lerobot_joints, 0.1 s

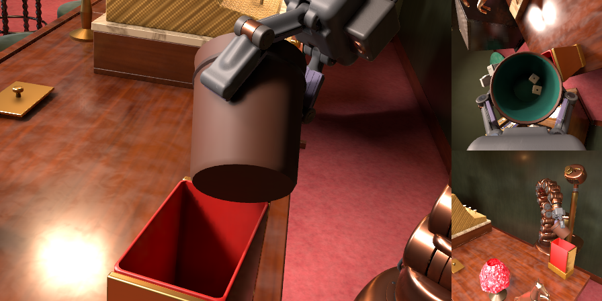R joints -52 -6 7 25 -22 17 -87, 379 303 299, 50 51 -70, -39 -59 -71, 82. Torso joints 580. Camera 355 679 470, 8 -88 -47, -98 -15 11
{"j1.pos": -51.5, "j2.pos": -5.9, "j3.pos": 7.2, "j4.pos": 25.3, "j5.pos": -21.8, "j6.pos": 17.2, "j7.pos": -86.8, "grip.pos": 86, "t1.pos": 580.0}

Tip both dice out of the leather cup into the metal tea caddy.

{"j1.pos": -49.9, "j2.pos": -5.8, "j3.pos": 8.4, "j4.pos": 26.8, "j5.pos": -19.6, "j6.pos": 13.0, "j7.pos": -82.5, "grip.pos": 68, "t1.pos": 580.0}
